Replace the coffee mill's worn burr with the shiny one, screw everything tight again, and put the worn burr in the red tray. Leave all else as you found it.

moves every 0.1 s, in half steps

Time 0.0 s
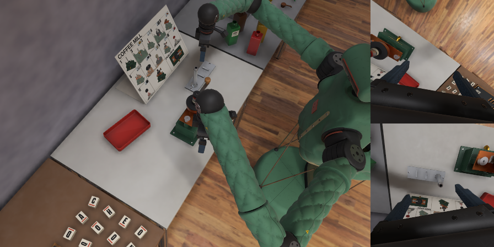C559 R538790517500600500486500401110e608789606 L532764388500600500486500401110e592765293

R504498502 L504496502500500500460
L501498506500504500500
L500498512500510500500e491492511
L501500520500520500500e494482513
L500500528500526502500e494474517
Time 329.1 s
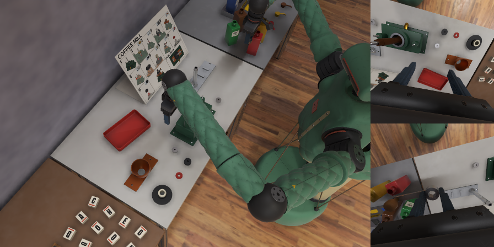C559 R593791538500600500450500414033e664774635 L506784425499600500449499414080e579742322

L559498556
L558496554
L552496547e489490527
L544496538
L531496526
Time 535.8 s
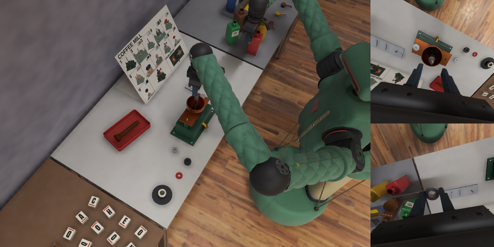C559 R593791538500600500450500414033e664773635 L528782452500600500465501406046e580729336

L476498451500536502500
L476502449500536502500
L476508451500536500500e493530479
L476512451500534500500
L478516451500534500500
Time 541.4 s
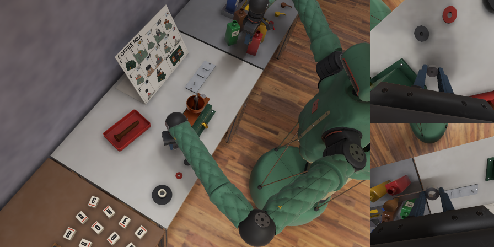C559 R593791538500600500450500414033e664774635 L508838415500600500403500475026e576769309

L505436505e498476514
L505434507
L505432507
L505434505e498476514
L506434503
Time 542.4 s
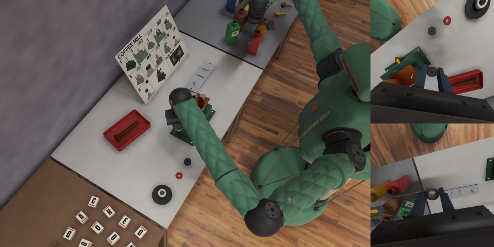C559 R593791538500600500450500414033e664774635 L511807421500600500403500475026e579754313

L530484550
L531494554e479490540
L531498554
L528506550
L525514540
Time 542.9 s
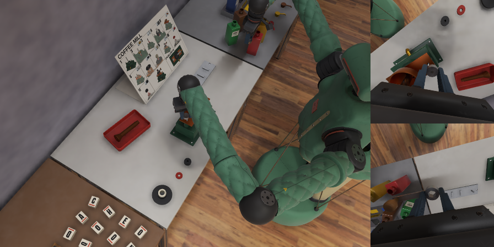C559 R593791538500600500450500414033e664774635 L519806436500600500403500475026e575751322

L515520522
L507522507e488508513
L502514498
hold
hold
hold
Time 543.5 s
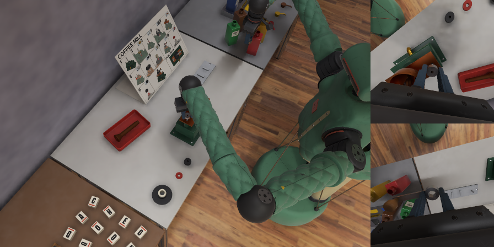C559 R593791538500600500450500414033e664774635 L520810438500600500403500475026e573752323

hold
hold
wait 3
L502500498
hold
L502502496
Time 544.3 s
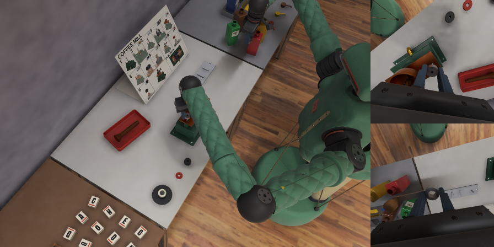C559 R593791538500600500450500414033e664774635 L520811438500600500403500475026e573752323

L502504496
L502504496
L502504498
L502504498
L502506498
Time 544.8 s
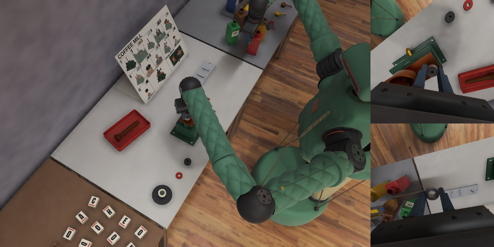C559 R593791538500600500450500414033e664774635 L520812438500600500403500475026e573753323

hold
L502502498
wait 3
L502498498
L502500498
L502502498
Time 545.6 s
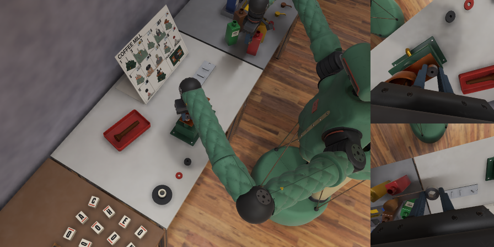C559 R593791538500600500450500414033e664774635 L520814438500600500403500475026e573753323

L502504498
L502506498
L502506500
L502504500
L502504500
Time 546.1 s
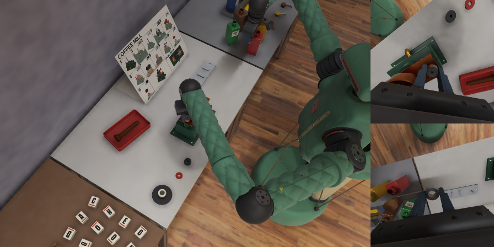C559 R593791538500600500450500414033e664774635 L520815438500600500403500475026e573754323

L502506500
L502508500
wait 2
L502508500502514500500
L502508500502532500500e491514507
L502508500500548500500
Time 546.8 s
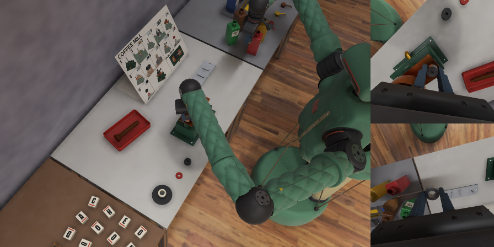C559 R593791538500600500450500414033e664774635 L520815438500600500401500485026e572755323

L502508500500560500500
L502508500502568500500e487524504
L502508500500572500500
L502508500500574500500
L502508500502574498500e487526504
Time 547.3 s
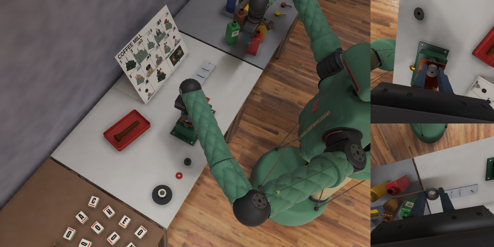C559 R593791538500600500450500414033e664774635 L520815438500600499414500551026e571759322

L504508501500576498500
L504508501500574500500
L504508501500572498500e489526505
L504508501500564498500
L502508500502552498500
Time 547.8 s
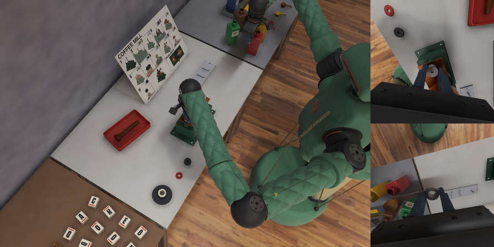C559 R593791538500600500450500414033e664774635 L520815438499600499461501592026e570763322

L502508500502540498500e491516507
L502508500500524500500
hold
hold
L502508500500500500515
L502508500500500500510
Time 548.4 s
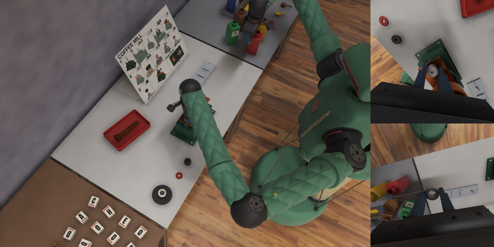C559 R593791538500600500450500414033e664774635 L520815438500600499474501597026e570764322

hold
hold
hold
L504494497502500500500
hold
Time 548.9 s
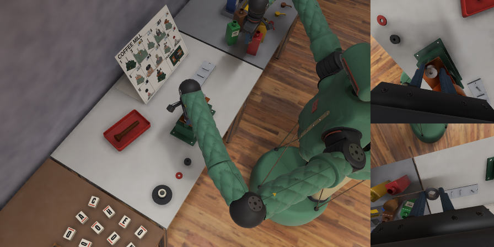C559 R593791538500600500450500414033e664774635 L520817438500600499474500597036e569764322

L502494496
L502494498500498500500
L502494498500482500500
L502496498500462500500
L501498496500444500500e497492508
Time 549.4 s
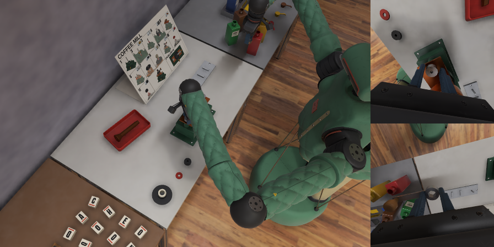C559 R593791538500600500450500414033e664774635 L520816438500600500461500592036e570764322

L501498496500430500500
L502496498500420500500e499488510
L504498499500416500500
L502498498500412500500e501484510
L500498498500412500500
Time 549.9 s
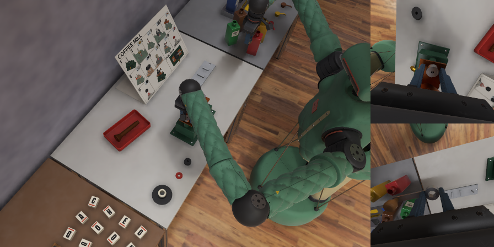C559 R593791538500600500450500414033e664774635 L521816438500600500413501550036e571759322

L502496498500414502500e501484510
L502498498500424502500
L502496498502436500500e499488510
L502498498502452500500
L502496498500474500500
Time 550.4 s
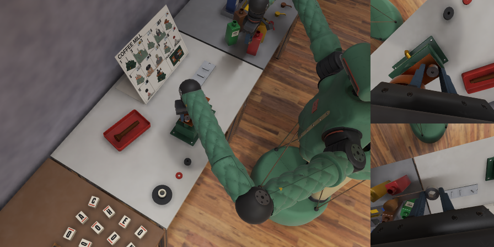C559 R593791538500600500450500414033e664773635 L520816438500600500402500478036e573754323

L502498498500492500500
hold
L500498498500500500500
L502498498500500500464
hold
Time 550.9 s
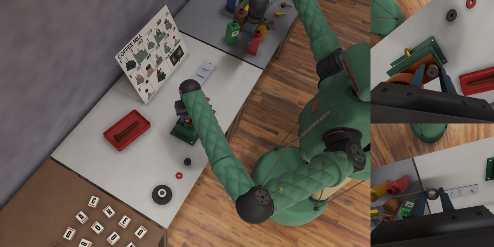C559 R593791538500600500450500414033e664774635 L520816438500600500403500474034e573754323

hold
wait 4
L502500498
L502500498500504500500
L502502498500520500500
L502502498500538500500
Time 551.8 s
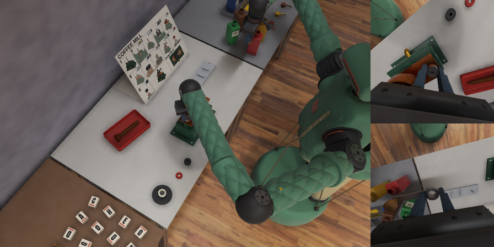C559 R593791538500600500450500414033e664774635 L520816438500600500403500476026e572755323

L502502498500556500500e489518507
L502502498500570500500
L502502498500584500500e487524506
L502502498500588500500
L502502498500592500500e487526506
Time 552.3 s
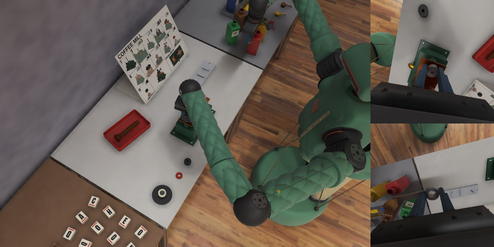C559 R593791538500600500450500414033e664774635 L520816438500600500407500536026e571759322

L500502498500592500500
L500500498500586500500e487524506
L500500498500578500500
L500500498500566500500
L500500498500550500500e491514507
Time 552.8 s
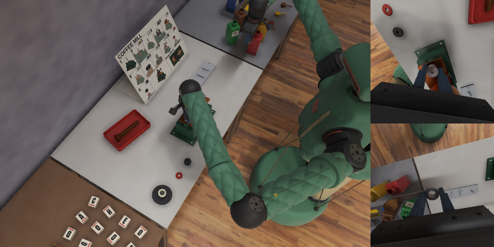C559 R593791538500600500450500414033e664774635 L520816438500600500458500591026e570764321

L500500498500528500500
hold
hold
hold
L500500500500502502515
L500500500500502502510
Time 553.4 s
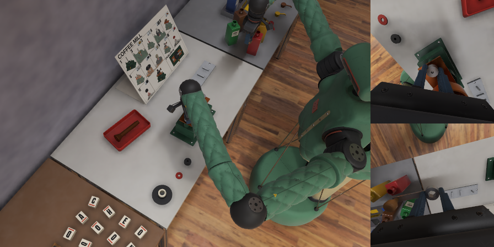C559 R593791538500600500450500414033e664773635 L520816438500600500474500597026e570764321

hold
hold
L502498498500500500500
hold
L502496496
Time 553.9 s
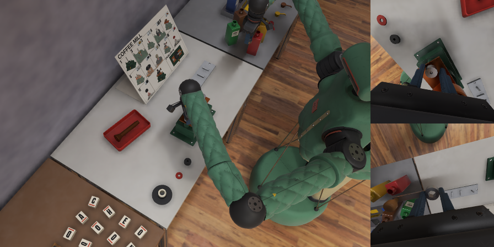C559 R593791538500600500450500414033e664773635 L520817438500600500474500597036e569764322

L502494496
L502494496500490500500
L502496498500472500500
L502496498500454500500e497494510
L500496498500438500500
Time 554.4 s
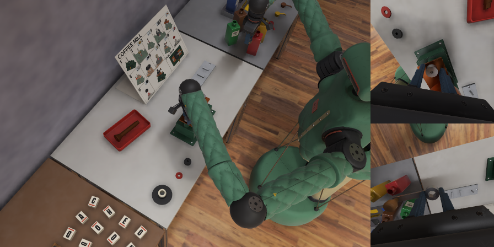C559 R593791538500600500450500414033e664773635 L520816438500600499456501590036e570763322

L500496498500424500500e499488510
L502498498502416500500
L504498499502412500500e501484508
L502498496500412500500
L502496498500414500500
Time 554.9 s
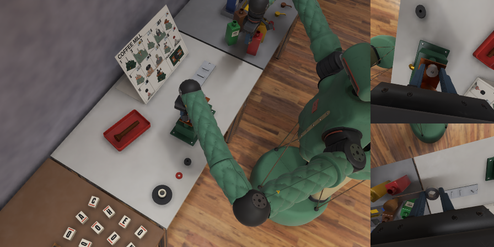C559 R593791538500600500450500414033e664773635 L520816438500600500406500533036e571758322

L502500498500420500500e498486512
L502498498500428500500
L502494498500442500500
L502498498500462500500
L500498498500484500500
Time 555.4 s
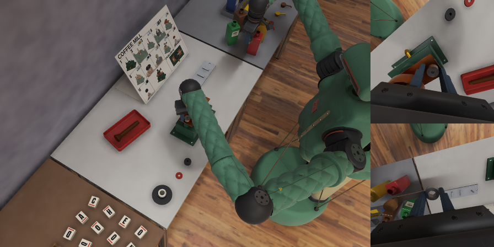C559 R593791538500600500450500414033e664773635 L520816438500600500403500476036e572755323

hold
hold
hold
L502496498500500500464
hold
hold
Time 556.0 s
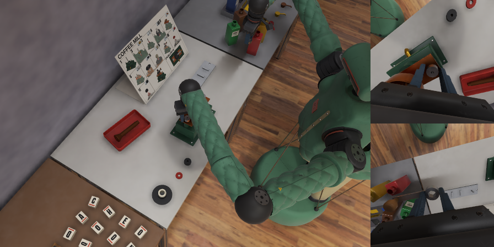C559 R593791538500600500450500414033e664773635 L520816438501600500403500474030e572755323

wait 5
L502498498
L502500498
L502500498500510502500e495504507
L502502498500528500500
L504502499500546500500
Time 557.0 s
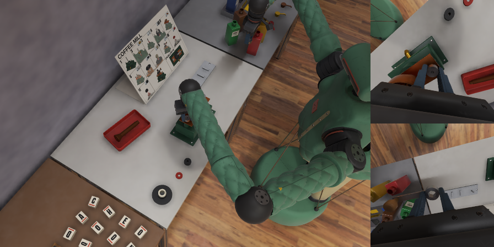C559 R593791538500600500450500414033e664774635 L520816438501600500401500483026e572755323

L502502498502564500500e490520503
L502502498500576500500
L502502498500586500500e487524504
L502500498500590500500
L502500498500592500500e489526505
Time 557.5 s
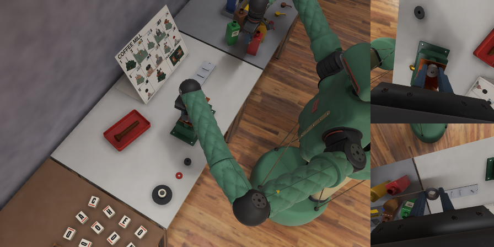C559 R593791538500600500450500414033e664773635 L520816438500600499414500551026e571760322

L500500498500588500500
L500500498500582500500e489524505
L500500498500572500500
L500500498500558500500
L500500500500538500500e491512507
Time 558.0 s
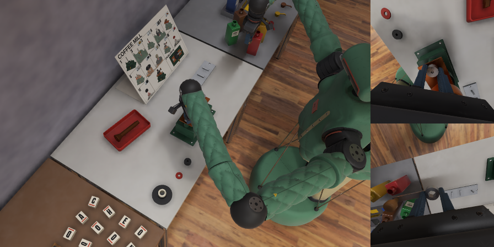C559 R593791538500600500450500414033e664774635 L520816438500600499467500594026e570764322

L500500500500518500500
hold
hold
hold
L500500500500500500514
L500500500500500500510
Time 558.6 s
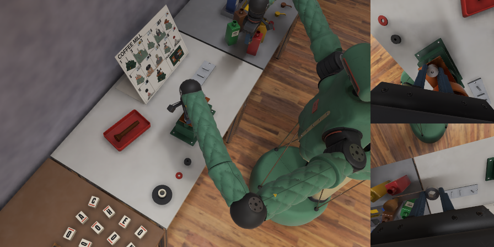C559 R593791538500600500450500414033e664774635 L520816438500600499475500597034e569764322

hold
hold
hold
hold
hold
hold
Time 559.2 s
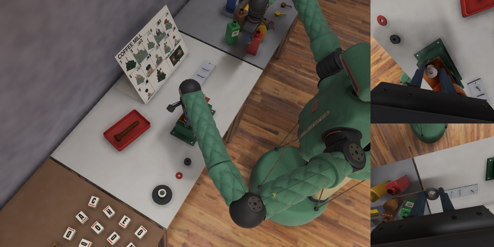C559 R593791538500600500450500414033e664774635 L520817438500600499474501597036e569764322

hold
L502496496
L502494496502490500500
L502494496502472500500
L502496496500454500500e497494508
L502498498500436500500
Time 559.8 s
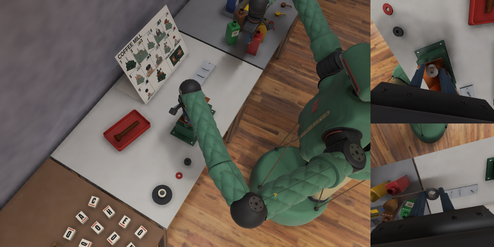C559 R593791538500600500450500414033e664773635 L520816438500600500451500587036e570763322

L500498498500424500500e499488510
L501498496500416500500
L502496496500412500500e501484510
L502498498500412500500
L502496498500414500500e499484510
